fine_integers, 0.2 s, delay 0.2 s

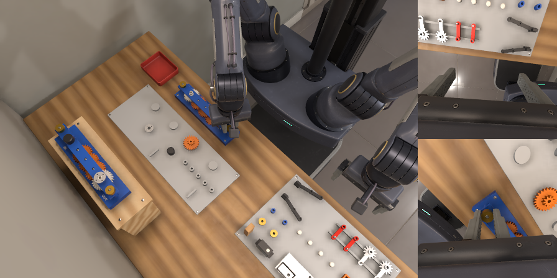R 394 -22 67, 0 1 -100, 83 -56 0, 20. L 342 355 170, 0 0 -100, 0 -100 0, 110. Base. Camera 723 279 990, -26 -32 -91, -71 70 -4
39354,-2236,6719,-27718,-14675,-60,1976,34226,35492,16952,31401,0,-34,11000,0,0,0

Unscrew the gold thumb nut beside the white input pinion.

39346,-2154,6761,-25558,-18175,-28,1706,34237,35473,16954,31401,-1,-15,11000,-1,-3,0
